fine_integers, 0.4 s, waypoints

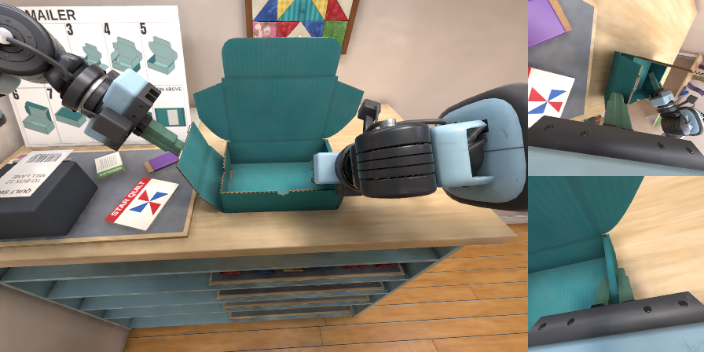R 535 -154 879, 69 -1 -72, -1 -100 1, 9. L 520 125 956, -1 -67 -74, 0 -74 67, 0. Base. Head -3 46. Camera 233 -4 1180, 70 -4 -72, -5 -100 0
53492,-15369,87905,29090,-88,11615,897,52050,12458,95591,24110,-54,-54,0,0,0,0,-508,8001

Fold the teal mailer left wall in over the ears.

53497,-15375,87747,29046,-21,11743,0,52187,10148,96377,23691,-37,-77,0,-3,-12,0,-503,7999
